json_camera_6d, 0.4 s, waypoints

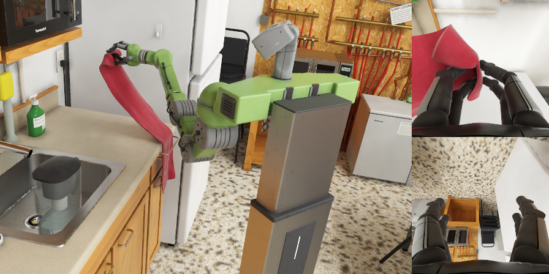R 355 -40 2015, -8 52 85, -99 -10 -3, 126, tips 18 -74 147, 18 74 147, -18 74 147, -18 -74 147. L -413 -375 1794, -93 -20 32, 6 -91 -40, 2, tips 18 2 146, 18 -16 148, -18 -4 147, -18 9 146. Camera 1709, 10 -91 -41
{"right": {"position": [0.355, -0.040, 2.015], "rotation": [-0.068, 0.849, -0.524, -0.995, -0.099, -0.032], "gripper": 0.126, "thumb": [0.018, -0.074, 0.147], "index": [0.018, 0.074, 0.147], "middle": [-0.018, 0.074, 0.147], "ring": [-0.018, -0.074, 0.147]}, "left": {"position": [-0.413, -0.375, 1.794], "rotation": [-0.371, 0.351, -0.860, 0.063, -0.914, -0.400], "gripper": 0.002, "thumb": [0.018, 0.002, 0.146], "index": [0.018, -0.016, 0.148], "middle": [-0.018, -0.004, 0.147], "ring": [-0.018, 0.009, 0.146]}}

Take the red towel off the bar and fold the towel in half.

{"right": {"position": [0.355, -0.040, 2.015], "rotation": [-0.068, 0.849, -0.524, -0.995, -0.098, -0.031], "gripper": 0.126, "thumb": [0.018, -0.074, 0.147], "index": [0.018, 0.074, 0.147], "middle": [-0.018, 0.074, 0.147], "ring": [-0.018, -0.074, 0.147]}, "left": {"position": [-0.485, -0.401, 1.795], "rotation": [-0.397, 0.348, -0.849, 0.043, -0.917, -0.396], "gripper": 0.000, "thumb": [0.019, -0.022, 0.130], "index": [0.018, 0.024, 0.124], "middle": [-0.018, 0.032, 0.122], "ring": [-0.018, -0.026, 0.124]}}
